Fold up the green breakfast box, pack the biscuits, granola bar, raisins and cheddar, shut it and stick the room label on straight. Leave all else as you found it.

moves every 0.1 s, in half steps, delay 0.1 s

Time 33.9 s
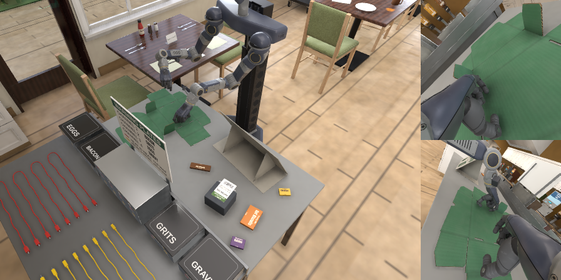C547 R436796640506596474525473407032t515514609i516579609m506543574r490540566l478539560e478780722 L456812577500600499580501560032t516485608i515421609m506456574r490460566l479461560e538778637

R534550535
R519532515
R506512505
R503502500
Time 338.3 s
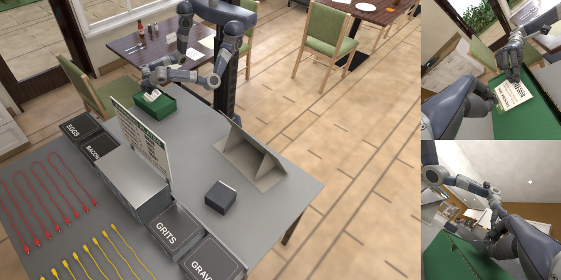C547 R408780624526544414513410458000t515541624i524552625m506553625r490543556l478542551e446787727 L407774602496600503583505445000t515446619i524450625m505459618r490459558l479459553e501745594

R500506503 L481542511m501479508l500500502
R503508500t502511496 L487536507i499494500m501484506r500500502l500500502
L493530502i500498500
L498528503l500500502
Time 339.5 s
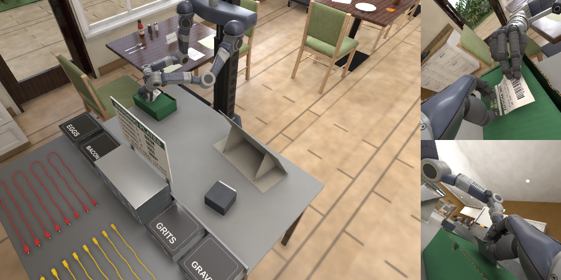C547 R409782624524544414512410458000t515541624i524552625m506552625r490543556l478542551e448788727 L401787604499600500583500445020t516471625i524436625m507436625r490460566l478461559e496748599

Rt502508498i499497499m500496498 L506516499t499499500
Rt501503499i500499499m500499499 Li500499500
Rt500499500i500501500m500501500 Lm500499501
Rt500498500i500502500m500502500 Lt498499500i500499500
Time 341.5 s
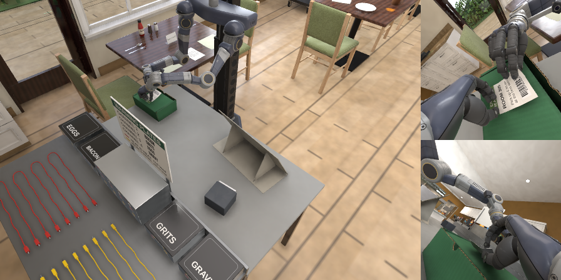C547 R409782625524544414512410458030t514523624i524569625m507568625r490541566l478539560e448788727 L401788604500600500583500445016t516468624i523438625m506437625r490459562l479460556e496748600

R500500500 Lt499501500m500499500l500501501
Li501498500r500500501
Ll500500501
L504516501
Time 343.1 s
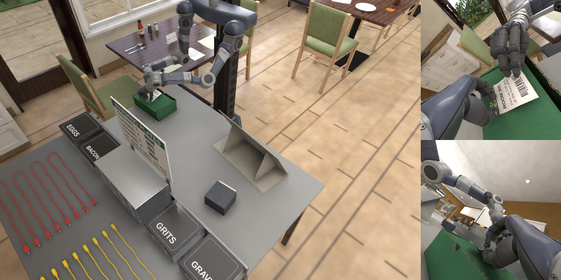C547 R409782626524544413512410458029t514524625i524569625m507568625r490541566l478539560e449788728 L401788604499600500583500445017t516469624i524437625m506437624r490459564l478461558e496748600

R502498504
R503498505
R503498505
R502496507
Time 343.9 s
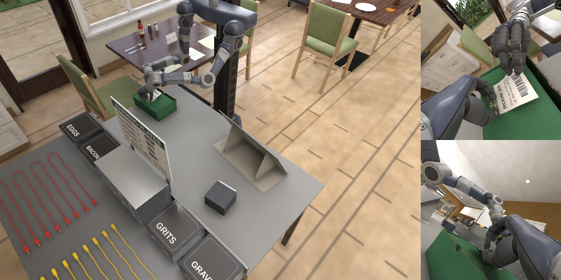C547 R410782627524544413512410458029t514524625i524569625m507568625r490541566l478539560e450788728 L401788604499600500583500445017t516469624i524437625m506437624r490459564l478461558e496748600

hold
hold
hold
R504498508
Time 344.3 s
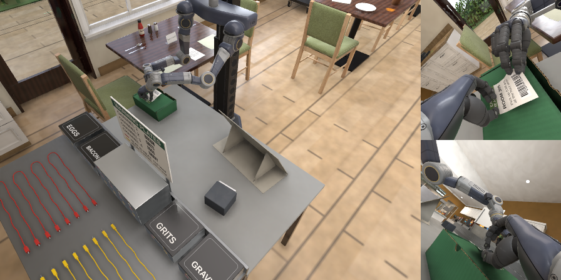C547 R410781627524544413512410458029t516524624i524569625m507568625r490541566l478539560e451788728 L401788604499600500583500445017t516469624i524437625m506437624r490459564l478461558e496748600

R504496514t499500500
R503496518t497499500
R503494525t497499500 L502518501
R498486542 L504502501
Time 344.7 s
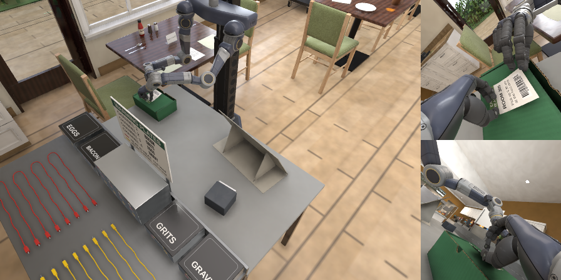C547 R410781630524544413512410458028t517525624i524569625m507568625r490541566l478539560e453788728 L401788604499600500583500445017t516469624i524437625m506437625r490459564l478461558e496748600

R486478556502500501500t499503500i500497500m500496500 L503486500
R462480551510500503500m500495500 L494484498r500500499l501500499
R440488540522500505500t499503500i500497500m500495500e439492515 L487490497t500502500i500499500m500499500r500500502l501500501
R423498520532500508500t500503500i500497500m500495500 L491510498
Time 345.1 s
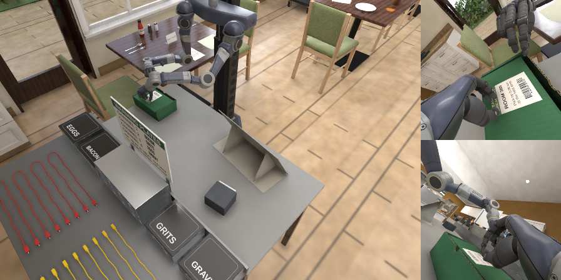C547 R406777640523547415513412455024t515527624i524567625m507565625r490541566l478539560e454789728 L400786604500600500583500445018t515470624i524436625m506436625r490459564l478461558e495747599

R413508507535502510500t500503500i500497500 L497522500
R413510497535502510500t500503500i500496500 L503518500l500500501
R417516495535502510500t500503500 L506510499
R434538496529500508500t500501500i499500500m500499500l501500499 L504498501t499499501
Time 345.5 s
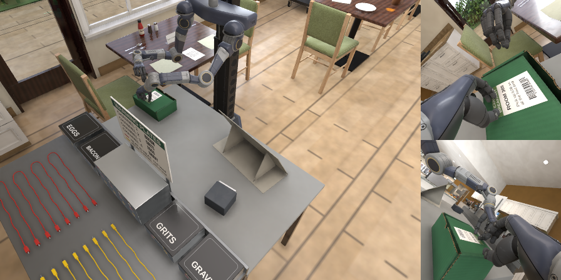C547 R385780643518570431518429432015t515531624i524562625m507560625r490541566l478539560e429781732 L399788603499600500583500445021t516472624i524435625m506435625r490459566l479461559e494747600

R456560498519502505500t500505499i499499500m500497499r500500499l501501498 L502486501i500500501
R485572493t499500500i499500500m500499500r500499500l501500500 L490484515e490486500
R509570489t500504499i500498500m500498499r500500499l500500499 L483492528
R520554485t500499501m500502501r500500501l500500501 L490510523
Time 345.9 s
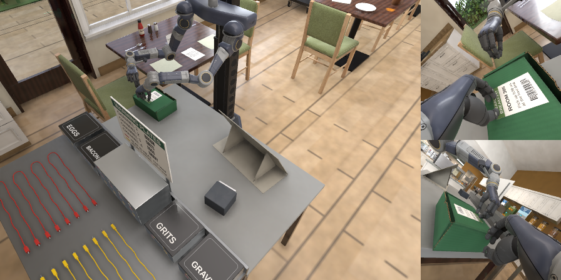C547 R377791642516579440520438424011t515534624i523561625m507559625r490541565l479539559e425780731 L398786604500600500583500445021t515471625i524435626m506435625r490459566l479461560e493745600

R520534485502500501500t500502500i500499500m499500500 L498520509
R514518488502500501500t501505499i500498499m500498499r500500498l500500498 L503518500
Rt500499500i500500501m500501500r499500500l500500501 L503510500t500500499
Rr500500501l500500501 L503500500i500500499
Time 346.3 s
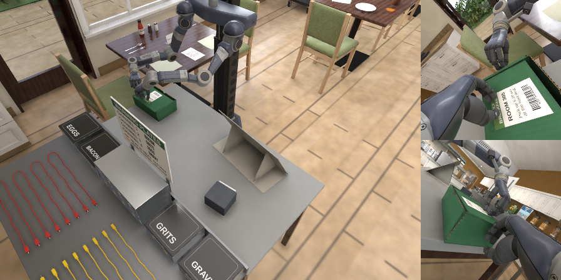C547 R381800639516579440520438424008t515536624i523560625m506558625r490540565l479539559e428781729 L396787607499600500583500445021t515471625i524435626m506435625r490459566l479461560e492745602

Ri500501501 L504488501
L519486515
L532492531
L527512524
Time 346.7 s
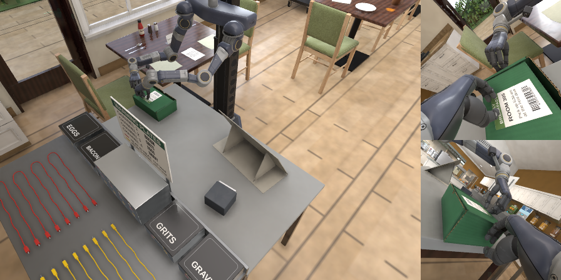C547 R380800639516579441520439424012t515533624i523560626m506560625r490540566l479539560e428782729 L398786609500600500583500445021t515471624i524435625m506435625r490459566l479461560e495748600

L513522510
L504518501
L501510498
L501498498
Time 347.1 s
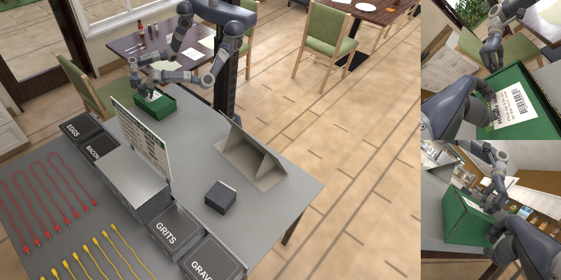C547 R381800639516579440520439424012t515533624i523560626m506560625r490541566l479539560e428781729 L400788612499600500583501445021t515471624i524435625m506436625r490459566l479461560e496750601

L505486497t500499501
L516484487
L526494477
L522512482
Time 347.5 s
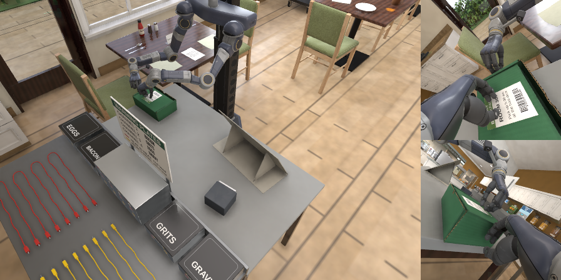C547 R380800639516579441520439424012t515533624i523560626m506560625r490541566l479539560e428782729 L402786610500600500583500445020t515471625i524435625m506435625r490459566l479461560e498750599

L509522495e508506499
L503518500e503500500
L503512500
L502500501
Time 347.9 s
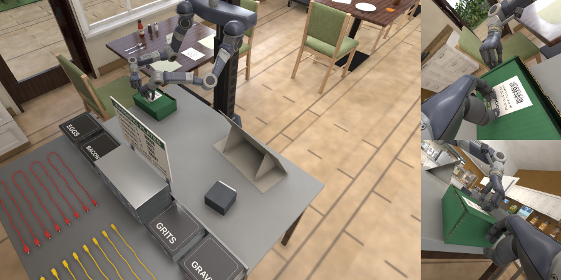C547 R381800639515579440520439424012t515533624i523560626m506560625r490541566l479539560e428781729 L404788608499600500583501445020t515471625i524435625m506435625r490459566l479461560e499750599

L505488504
L518488517t500501499
L529494528
L523512523
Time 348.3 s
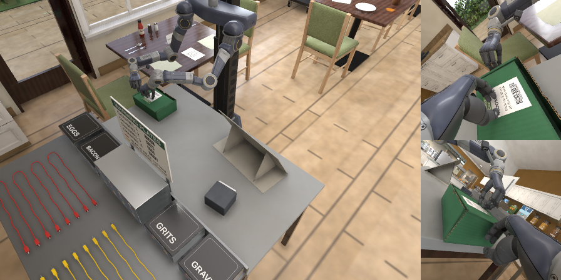C547 R380800639516579441520439424012t515533624i523560626m506560625r490541566l479539560e428781729 L406786610500600500583500445020t515471624i524435625m506435625r490459566l479461560e502752598

L509522507
L503518500
L501510498t500499501
L501500498i500500501
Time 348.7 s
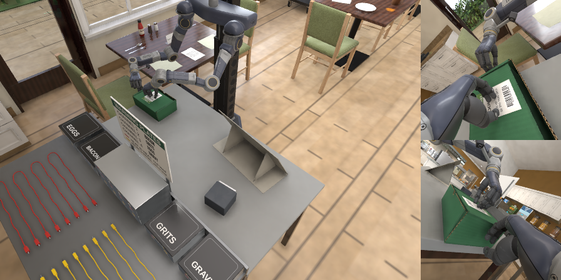C547 R381800639515579440520438424012t515533624i523560626m506560625r490541566l479539560e428781729 L407788612499600500583501445021t515472624i524435625m506436625r490459566l479461560e503754599

L501488498m500499501
L501486498
hold
hold
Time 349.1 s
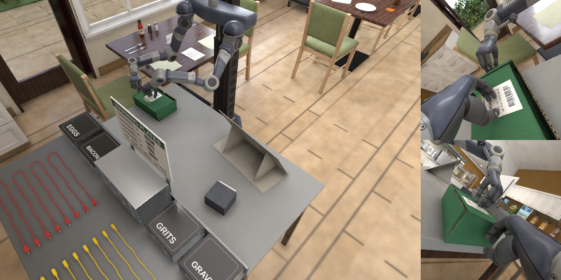C547 R380800639516579441520439424012t515533624i523560626m506560625r490541566l479539560e428781729 L407786612500600500583500445020t515471625i524435626m506435626r490459566l479461560e502753598

hold
hold
hold
hold
hold
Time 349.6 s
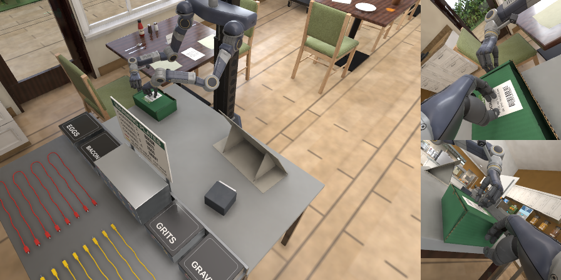C547 R380800639516579441520439424012t515533624i523560626m506560625r490541566l479539560e428781729 L407786612500600500583500445020t515471625i524435626m506435626r490459566l479461560e502753598

hold
L489500514
L477502525
L482512519
L494520508
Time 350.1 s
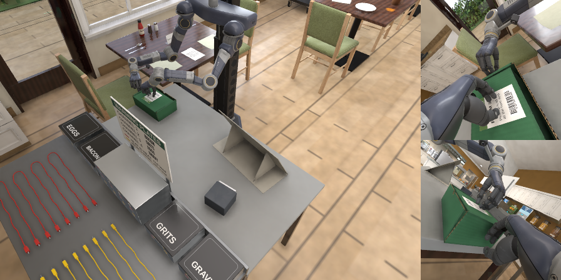C547 R380800639516579441520439424012t515533624i523560626m506560625r490541566l479539560e428781729 L404787615500600500583500445020t515471625i524435626m506435626r490459566l479461560e500752600

L502518501
L506512499i500499500
L503502500
L506490502
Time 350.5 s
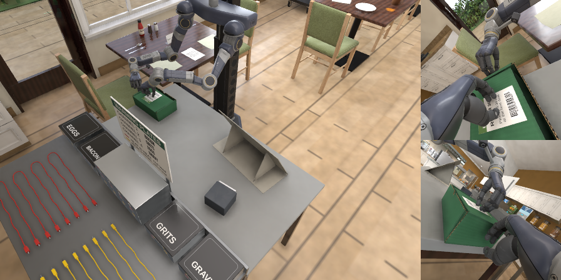C547 R381800639516579441520439424012t515533624i523560626m506560625r490541566l479539560e428781729 L403788615499600500583500445020t515471625i524435626m506435625r490459566l479461560e499752600

L518488517e515502491
L530494529
L527510521
L512522507
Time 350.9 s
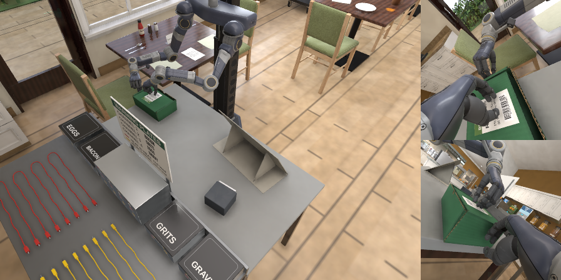C547 R380800639516579441520439424012t515533624i523560626m506560625r490541566l479539560e428782729 L407787619500600500583500445020t515471625i524435626m506435626r490459566l479461560e502754599

L503518500
L501512498
L501502498
L505490497
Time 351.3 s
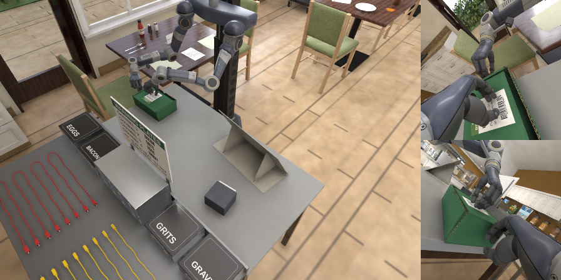C547 R381800639516579440520439424012t515533624i523560626m506560625r490541566l479539560e428781729 L408788620500600500583500445021t515471625i524435626m506435625r490459566l479461560e503755600

L516488487
L526494477
L522510482
L511520493
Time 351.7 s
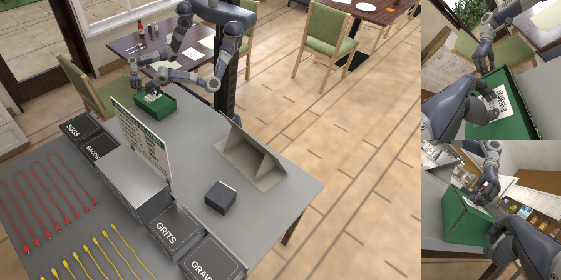C547 R380800639516579441520439424012t515533624i523560626m506560625r490541566l479539560e428782729 L411787616500600500583500445021t515471625i524435626m506435626r490459566l479461560e505755598

L503516500
hold
L502502501t500501500
L505490504
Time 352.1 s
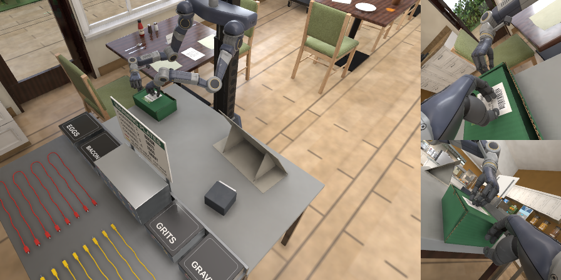C547 R381800639516579440520438424012t515533624i523560626m506560625r490541566l479539560e428781729 L411788616499600500583500445020t515471625i524435626m506435625r490459566l479461560e506756599

L516488515
L527494527e520510498
L523512523e517512501
L508522509
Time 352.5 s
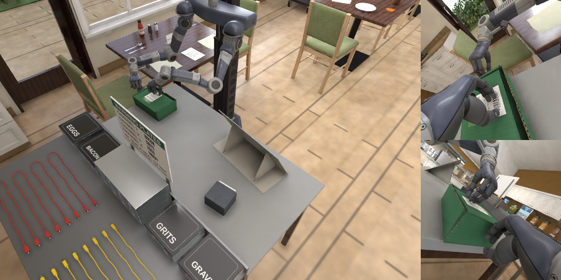C547 R380800639516579440520439424012t515533624i523560626m506560625r490541566l479539560e428781729 L415788620500600500583500445021t515472625i524435626m506435626r490459566l479461560e509758598

L502518501
L503514500t500499500
L503502500
L499490502
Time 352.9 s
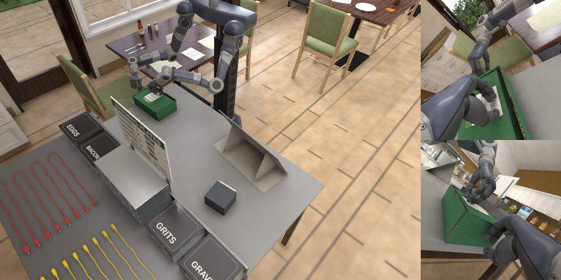C547 R381800639516579441520439424012t515533624i523560626m506560625r490541566l479539560e428781729 L415788620499600500583501445021t515472624i524435626m506435625r490459566l479461560e509758599

L489488514
L482494526
R503498502 L488510521
L497522508
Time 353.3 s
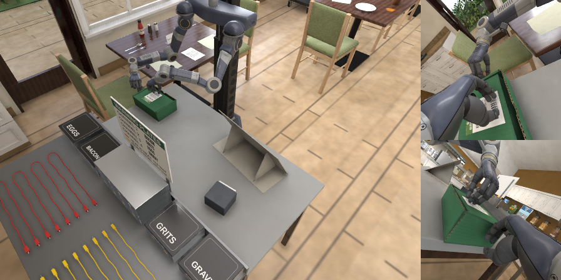C547 R380800639516579441520439424012t515533624i523560626m506560625r490541566l479539560e428781729 L412787623500600500583500445021t515471624i524435626m506435626r490459566l479461560e506757599

L502516501
L503514500
L503502500
L504488498
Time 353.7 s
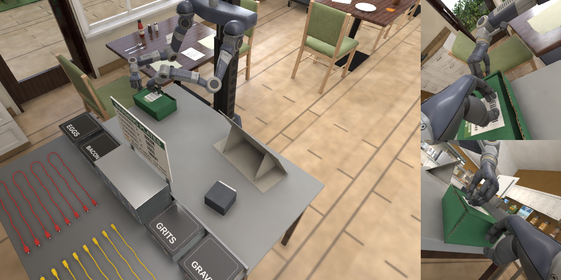C547 R381800639516579441520439424012t515533624i523560626m506560625r490541566l479539560e428781729 L412788624499600500583500445020t515471624i524435626m506435625r490459566l479461560e506758600

L507470491
L516454480
L525446466503500505500e517482478
L528444456505500509500
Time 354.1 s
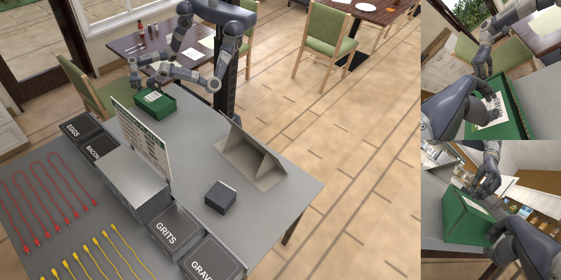C547 R380800639516579441520439424012t515533624i523560626m506560625r490541566l479539560e428781729 L413781621499600500583501445021t515471624i524435626m506435626r490459566l479461560e506756598

L527448453507500511500
L526458457508500512500
L522468466507500511500
L519476477507500508500
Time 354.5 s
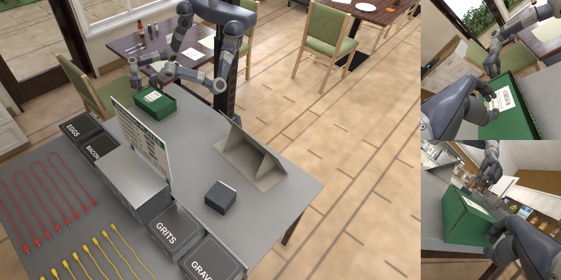C547 R380800639516579441520439424012t515533624i523560626m506560625r490541566l479539560e428781729 L418771611491599506583511445021t515471624i524435626m506435626r490459566l479461560e512755594

L510486487
hold
hold
hold
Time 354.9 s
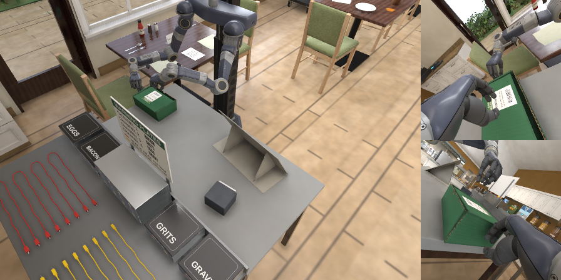C547 R380800639516579441520439424012t515533624i523560626m506560625r490541566l479539560e428781729 L420769609488599508583514446021t515471624i524435626m506435626r490459566l479461560e515755594

R511498493
R518498487
R520500485
R517500485
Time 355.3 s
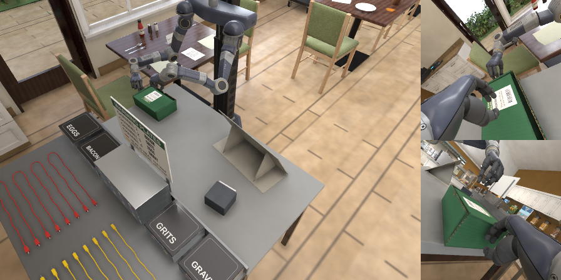C547 R382800637516579441520439424012t515533624i523560626m506560625r490541566l479539560e429782729 L420769609488599508583514446021t515471624i524435626m506435626r490459566l479461560e515755594

R518498484
R521498483
R522500482
R523500480e503502500
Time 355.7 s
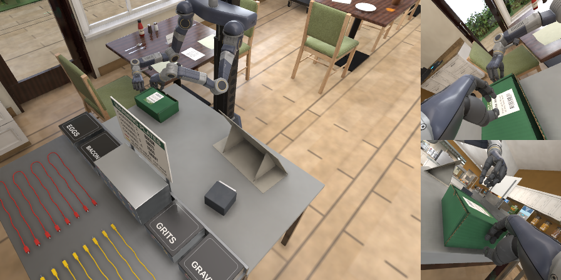C547 R387800633516579441520439424012t515533624i523560626m506560625r490541566l479539560e431783728 L420769609488599508583514446021t515471624i524435626m506435626r490459566l479461560e515755594

R522498482i501501499
R517498485
R514498488i501502500
R511498493
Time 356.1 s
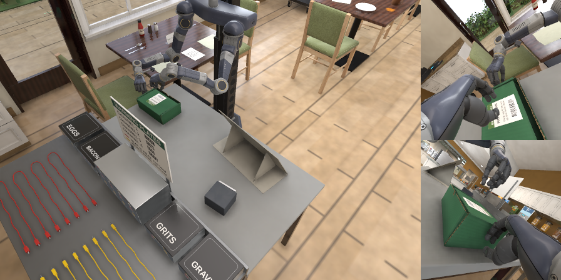C547 R390800630516579441520439424012t515533624i524560624m506560625r490541566l479539560e432783728 L420769609488599508583514446021t515471624i524435626m506435626r490459566l479461560e515755594

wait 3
Ri500501501
R503498500
R504498501
hold
hold
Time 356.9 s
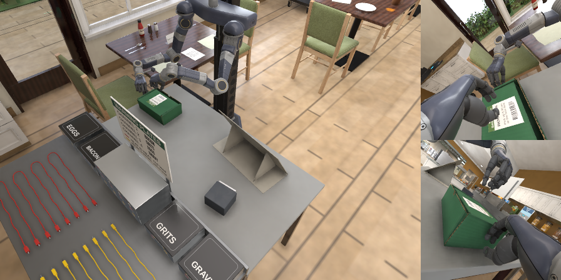C547 R391800629516579441520439424012t515533624i524561626m506560625r490541566l479539560e432783728 L420769609488599508583514446021t515471624i524435626m506435626r490459566l479461560e515755594

Ri500501500
hold
R500496503t500495500i500506500m500505500 L506496499t500504500i500497500m500497500
R486486517t500487500i500516499m500514500 L525484494t500512500i500488500m500488500
R469470532t500479500i500524499m500521500 L548468487t500520500i500480500m500480500
R459446542t500475500i499526499m500523500 L569456481t500525500i500476500m500476500
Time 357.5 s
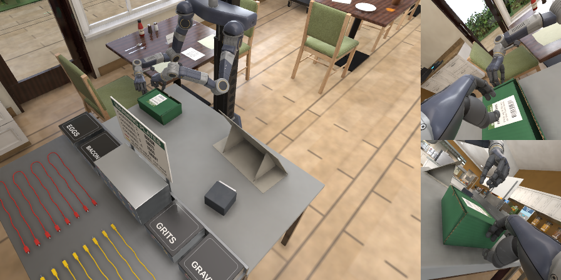C547 R389798631516579441520439424030t515525624i524571625m506570625r490541566l479539560e432783728 L423767608488599508583514446036t515478625i524427626m506427626r490459566l479461560e516755593

R457426545t500475500i500523500m500525500 L580450477t500526499i500475499m500475499e548492482
R458416543t500476499i500520500m500525500 L577452477t500522498i500480498m500479499
R462418539t500484499 L566458481
R468424534t500491499i500506499e458472515 L551468487m500494500
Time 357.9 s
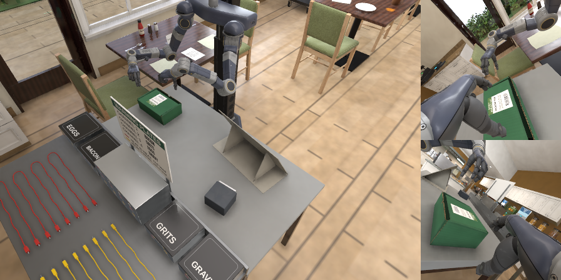C547 R378781641515579441520439424096t515491624i524604625m506604626r490541566l479539560e423779731 L441756602488599508583514446096t515511623i524396624m506395625r490459566l479461560e528754590

R474434526 L539476490i500498500
R482448519 L521486496
R490462513 L507494498500500500500
R495480506
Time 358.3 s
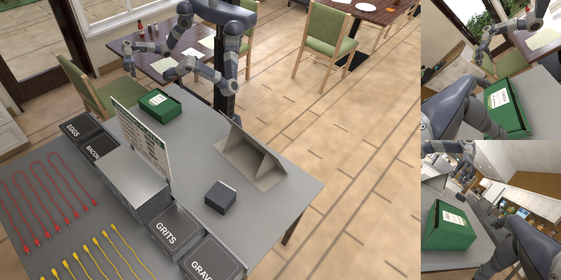C547 R374769646515579441520439424096t515488623i524604625m506606625r490541566l479539560e417774733 L445752601488599508583514446096t515512623i524394624m507393625r490459566l479461560e530754589

L502500501
hold
hold
hold
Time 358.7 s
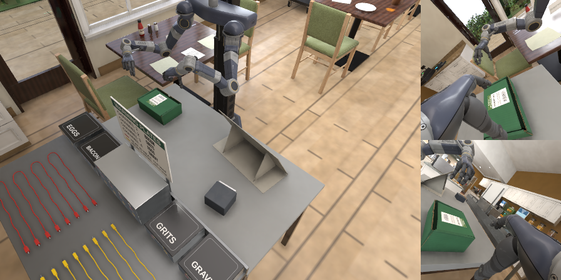C547 R373768646516579441520439424096t515488623i524604625m506606625r490541566l479539560e416774733 L445753601488599508583514446096t515512623i524394624m507393625r490459566l479461560e530754589

hold
hold
hold
hold
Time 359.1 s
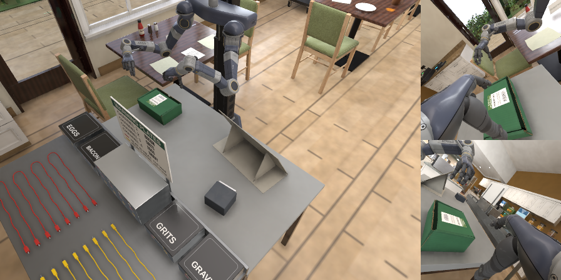C547 R373768646516579441520439424096t515488623i524604625m506606625r490541566l479539560e416774733 L445753601488599508583514446096t515512623i524394624m507393625r490459566l479461560e530754589

hold
hold
hold
hold
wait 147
done
